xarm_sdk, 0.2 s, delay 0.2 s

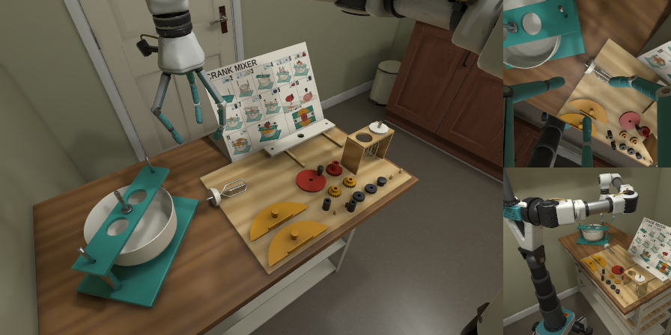R 551 -232 272, -1 0 -100, -45 -89 0, 76, tips 0 -45 200, 39 23 200, -38 22 200. Base. Camera 216 132 616, 35 -62 -70, -89 -45 -5
arm.set_servo_cartesian([551.0, -231.6, 272.4, -180.0, 0.4, -26.6])
arm.set_gripper_position(372)
arm.move_thumb(0.0, -45.0, 199.5)
arm.move_index(38.5, 22.8, 199.6)
arm.move_middle(-38.3, 22.0, 199.8)
base.move(0.0, 0.0, 0.0)

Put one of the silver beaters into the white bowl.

arm.set_servo_cartesian([570.0, -223.1, 164.7, -180.0, -0.1, -31.7])
arm.set_gripper_position(378)
arm.move_thumb(0.0, -46.0, 199.4)
arm.move_index(39.7, 23.5, 199.4)
arm.move_middle(-39.5, 22.6, 199.6)
base.move(0.1, -0.2, 0.0)
